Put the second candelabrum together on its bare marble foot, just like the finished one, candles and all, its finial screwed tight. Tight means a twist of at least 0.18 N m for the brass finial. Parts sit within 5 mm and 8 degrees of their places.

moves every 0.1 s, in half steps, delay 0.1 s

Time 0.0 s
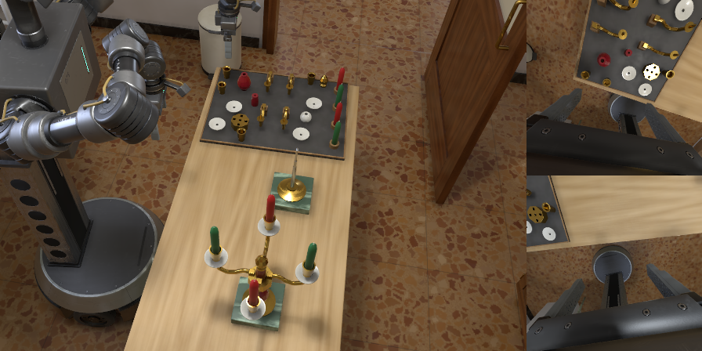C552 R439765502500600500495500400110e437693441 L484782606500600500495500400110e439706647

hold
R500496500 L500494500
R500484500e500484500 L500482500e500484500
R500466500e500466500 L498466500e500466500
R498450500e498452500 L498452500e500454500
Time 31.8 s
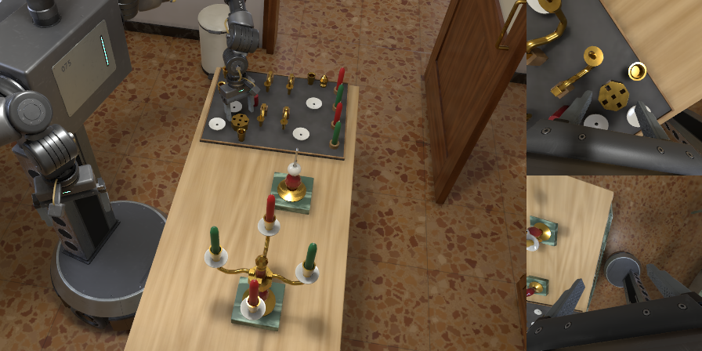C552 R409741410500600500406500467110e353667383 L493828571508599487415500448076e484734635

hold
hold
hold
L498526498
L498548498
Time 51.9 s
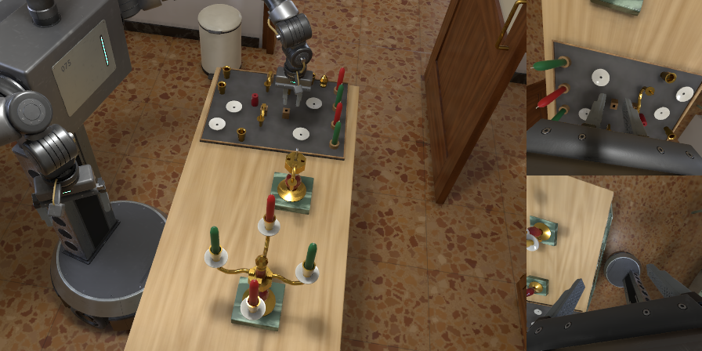C552 R409741410500600500406500467110e352667384 L534802565501600502401500516030e498706608

L482522614502498500500
L482524612
L479524610502500500500
L477522610e455526583
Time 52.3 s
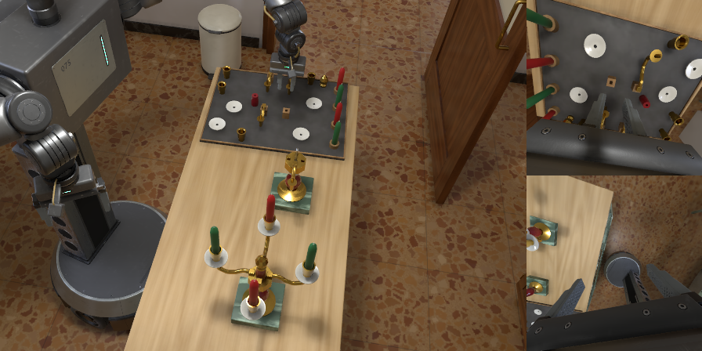C552 R409741410500600500406500467110e352667383 L531807585501600502401501516030e493710622

L477522610502500500500
L473528611
L471532609502498500500
L470536603
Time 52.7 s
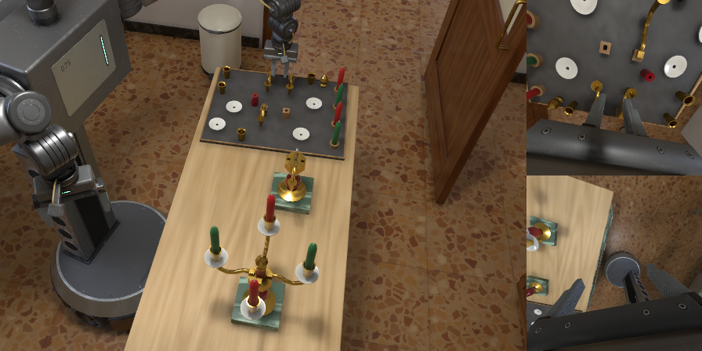C552 R409741410500600500406500467110e352667383 L526812607501600503401500516030e483714638

L473538593e454528549
L480538570502500500500e468526533
L486536544e480524517
L495522519
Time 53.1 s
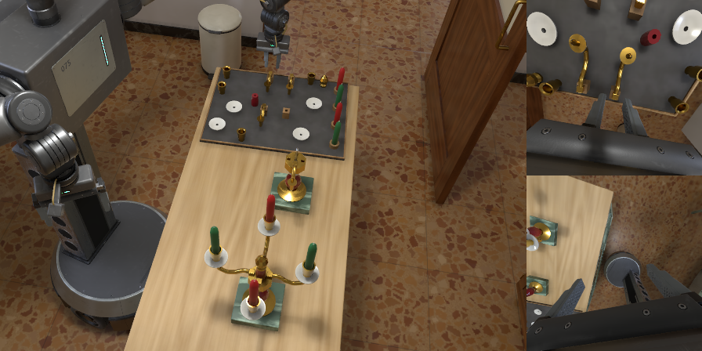C552 R409741410500600500406500467110e352667384 L520819626501600504401500515030e474720648

hold
hold
hold
hold
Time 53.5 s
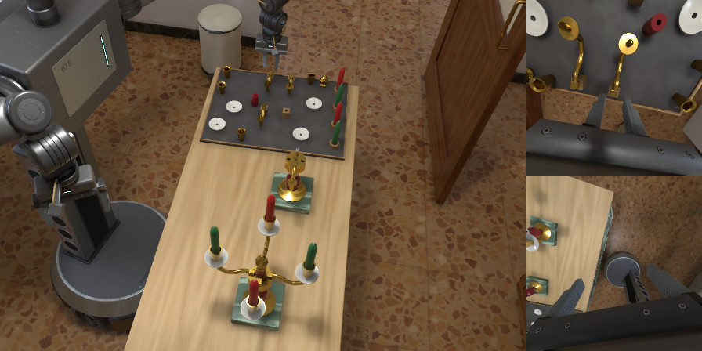C552 R409741410500600500406500467110e352667384 L520822629501600505401500515030e473721649

L502524498
L502548498
L502552498
L502538500
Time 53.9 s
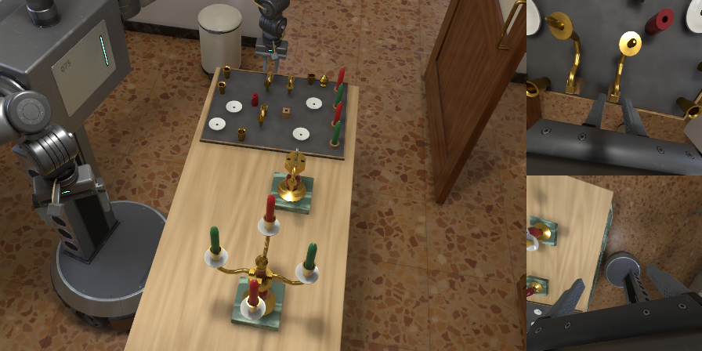C552 R409741410500600500406500467110e352667384 L520828628501600505401500515030e475723648

L502524500
L498514502
L500506500
hold
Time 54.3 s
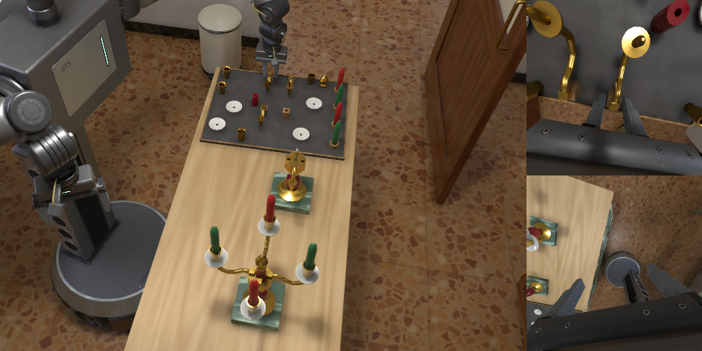C552 R409741410500600500406500467110e352667384 L520833628501600505401500515030e476725646

hold
L500500500500500500470
hold
hold
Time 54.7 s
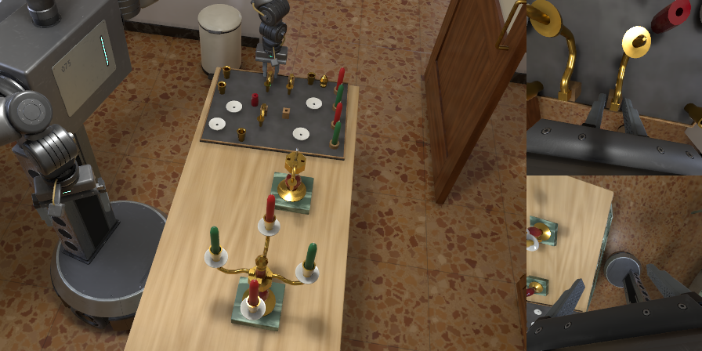C552 R409741410500600500406500467110e352667384 L520833628501600505401500515027e476726646

hold
hold
hold
L500498500
L500486500
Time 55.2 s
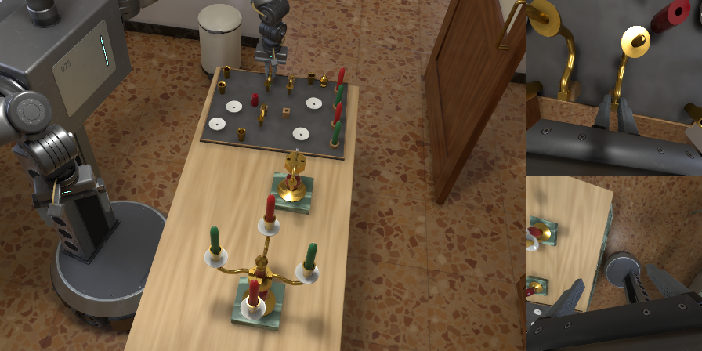C552 R409741410500600500406500467110e352667384 L520833628501600505401500515013e476725646

L502472500
L502462500
L502458498
L501454494
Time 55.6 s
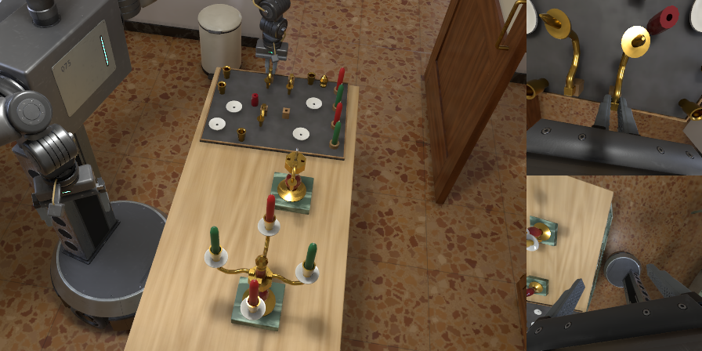C552 R409741410500600500406500467110e352667384 L520828628501600505401500515013e475724647

L501454490500502500500
L499468492
L499488496500502500500
L498498500
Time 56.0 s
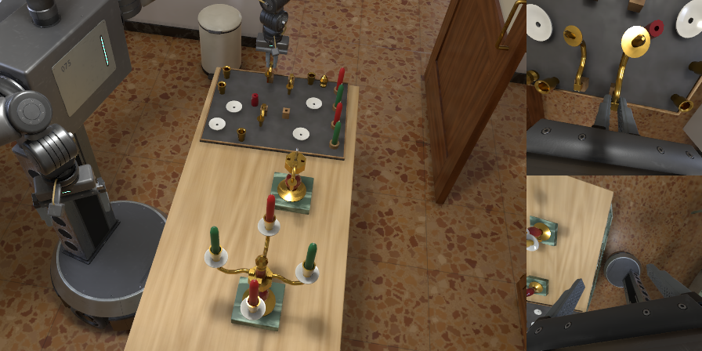C552 R409741410500600500406500467110e352667384 L520820627501600505401500516013e473721649

L500500500
hold
L503488490500506500500
L504468471500518500500
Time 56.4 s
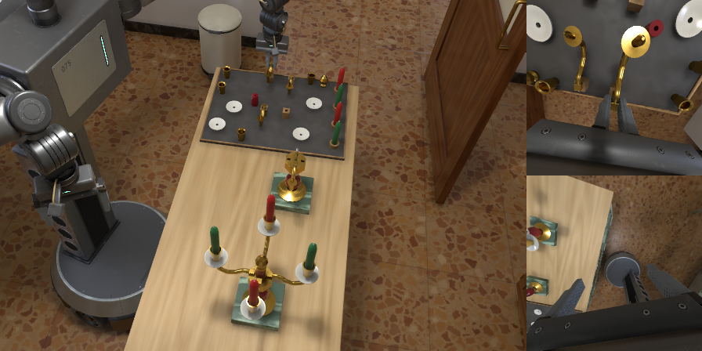C552 R409741410500600500406500467110e352667384 L520820627501600505401500517013e473721649

L507454452498528500500
L506458447498536502500
L506468447500540502500e521480479
L509474450500542500500e521478477
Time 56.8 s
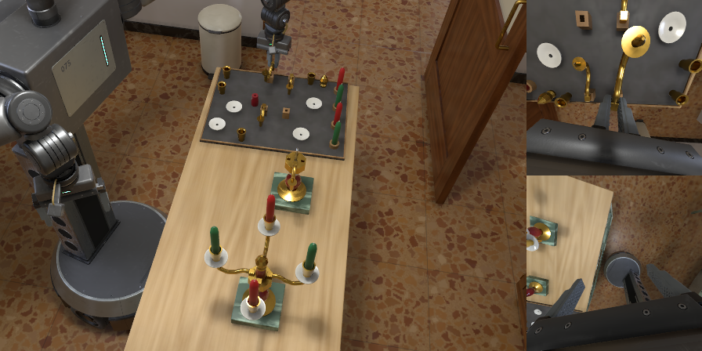C552 R409741410500600500406500467110e352667384 L522812616502600504409500540013e476718646

L509478452500540500500
L507480450498540500500
L505480449498540502500
L505482449498540502500
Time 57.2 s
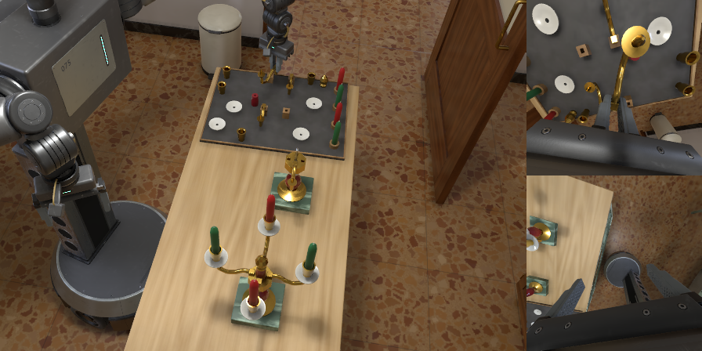C552 R409741410500600500406500467110e353667383 L523808608503600503421500562013e479715643

L505482447498540500500
L505484447498540500500
L507484449500540500500
L507484449500542500500
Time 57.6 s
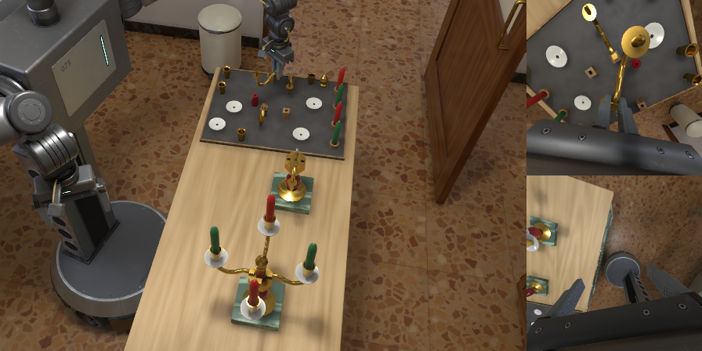C552 R409741410500600500406500467110e353667384 L525804596503600502445500583013e485713636

L505484447500542500500
L505486447498540502500
L505486447498540502500e521482463
L506484447500540500500
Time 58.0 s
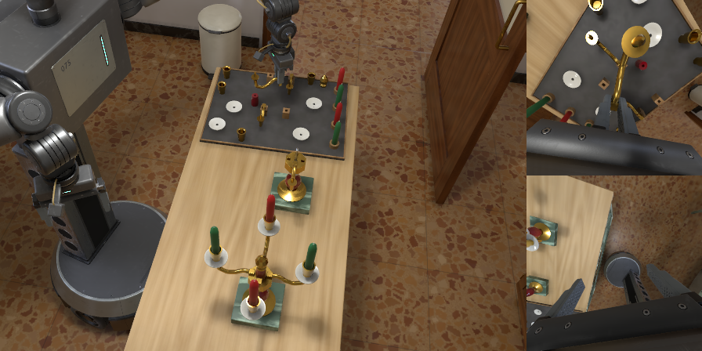C552 R409741410500600500406500467110e353667384 L526802585502600501471500596013e489710629

L506484447500540500500
L506486447500540500500
L506488447498542500500
L505486447500542500500
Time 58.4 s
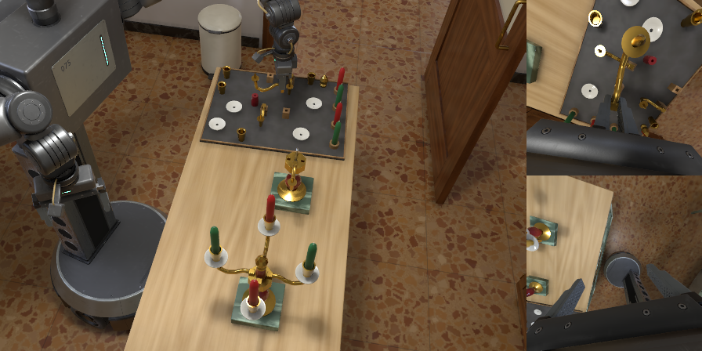C552 R409741410500600500406500467110e353667384 L527799575503600500500500600013e493707621

L505486449500540502500
L507484449500540502500
L507486449500540500500
L507488450500540500500
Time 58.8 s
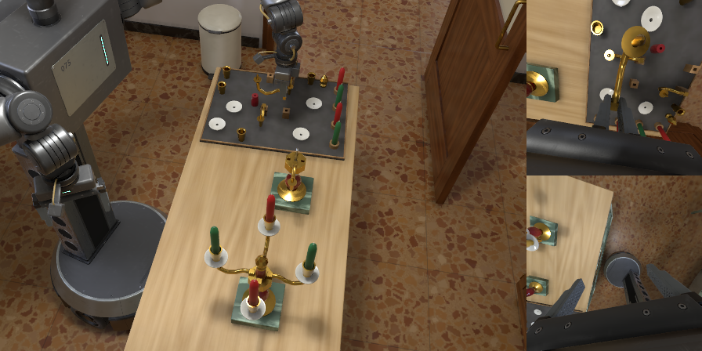C552 R409741410500600500406500467110e353667384 L528796565502600499525500597013e496706614

L507488450500540500500
L507486449500540502500e511482450
L506486447500540500500e509480450
L508486446500540500500
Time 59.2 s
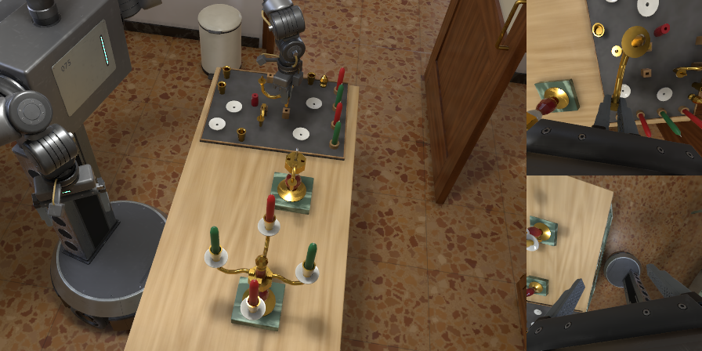C552 R409741410500600500406500467110e352667384 L530794554501600499554500584013e499702602

L506488447500540500500
L505486449500540502500
L505486449500542500500
L505486451500540500500
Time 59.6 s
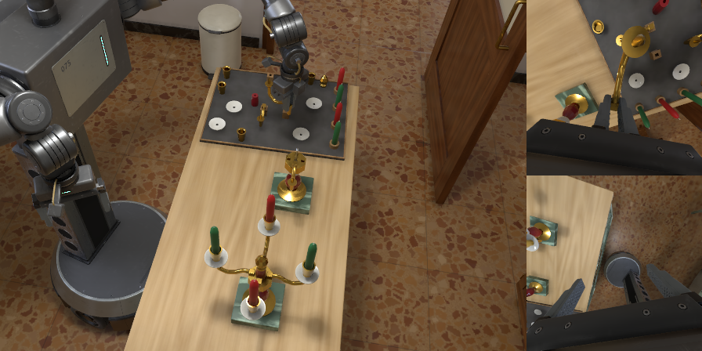C552 R409741410500600500406500467110e352667384 L532791543500600499576500565013e500700592

L507486449500540500500
L507484449500540500500
L506484447502542500500
L507486449502540500500
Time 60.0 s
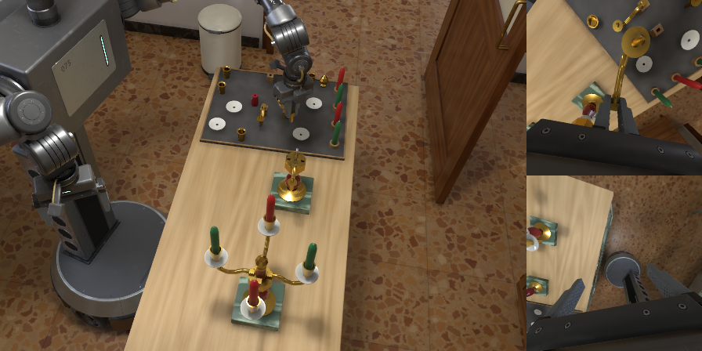C552 R409741410500600500406500467110e352667384 L533788532500600499591500541013e500697581

L507486449500540500500
L507486449500540500500
L505486449500540500500
L504486447502542500500
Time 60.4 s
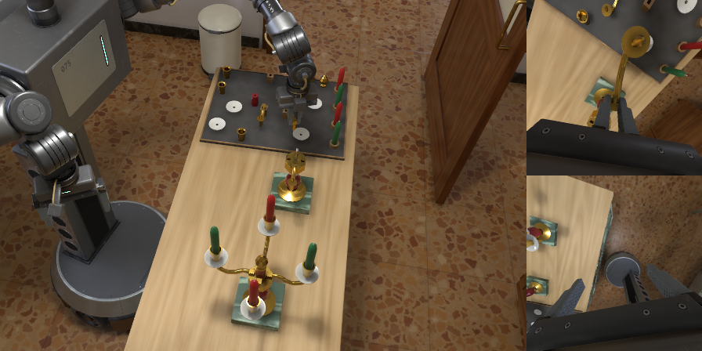C552 R409741410500600500406500467110e352667384 L534786523500600500599500517013e499696572

L506488441502540500500
L508490428500538500500
L508498428500530500500
L506510441500520500500
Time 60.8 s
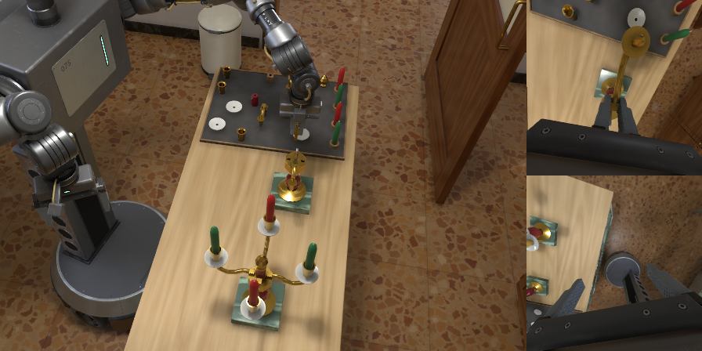C552 R409741410500600500406500467110e353667384 L536784510500600500599500489013e497695558

L505516461
L504510485500502498500
hold
L498498502
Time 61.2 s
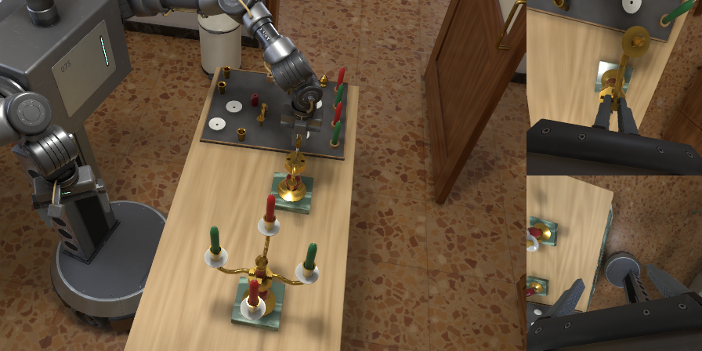C552 R409741409500600500406500467110e352667384 L537786503500600500599500483013e494698548

hold
hold
hold
L500512500
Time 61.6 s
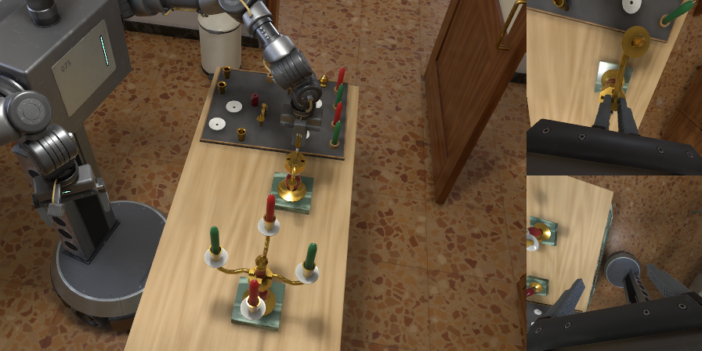C552 R409741409500600500406500467110e352667384 L536786503500600500599500483013e494698548

L498524502
L498528500
L500522500
L500518500
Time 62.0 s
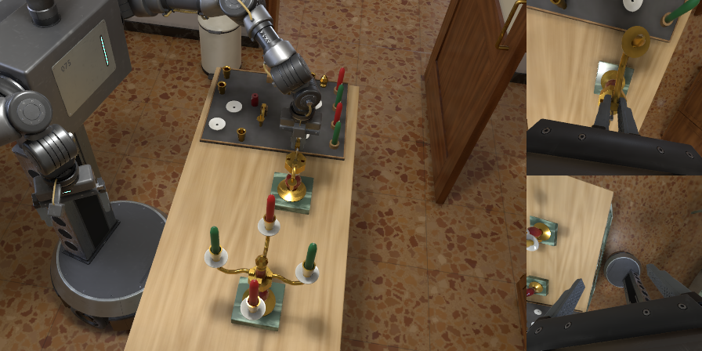C552 R409741410500600500406500467110e352667384 L536791503500600500599500483013e495701547

L500516500
hold
hold
hold
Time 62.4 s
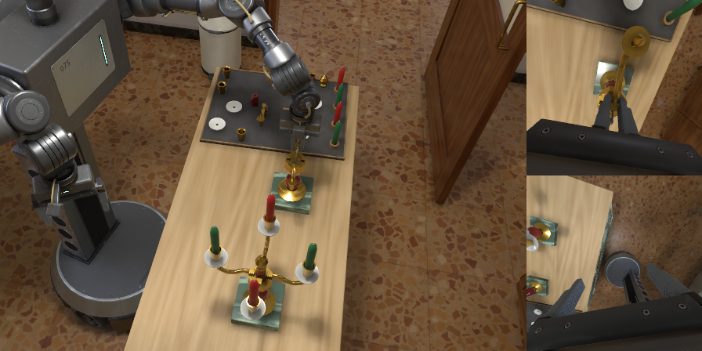C552 R408741410500600500406500467110e352667384 L536792503501600500599499483013e495702547

L502506500
L502500500
L502500502
hold
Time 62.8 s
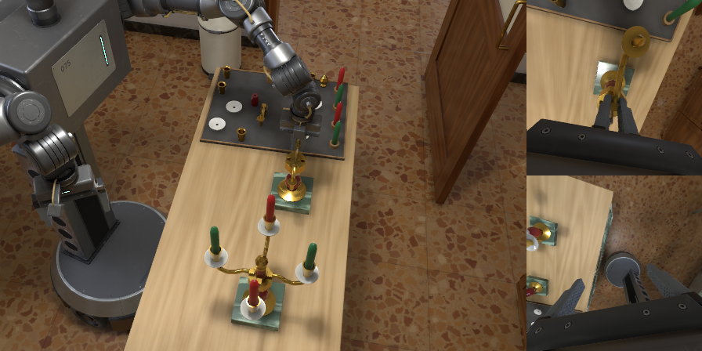C552 R409741410500600500406500467110e352667384 L536792503500600500599500483013e495702547

L502502502
L500506502
L500506500
L500506498
